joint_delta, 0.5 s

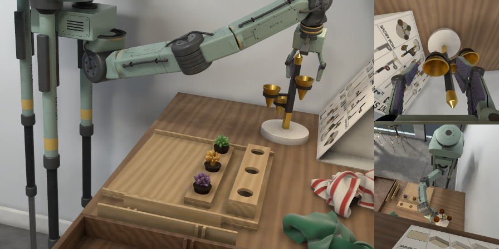R joints 30 106 -65 50 104 -108 -50, 854 26 246, 6 34 -94, -99 17 0, 75. Torso joints 619. Base. Camera 771 -1388 619, -17 91 -39, 97 22 9

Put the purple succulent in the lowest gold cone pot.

R616508525579511483619500 B500500500
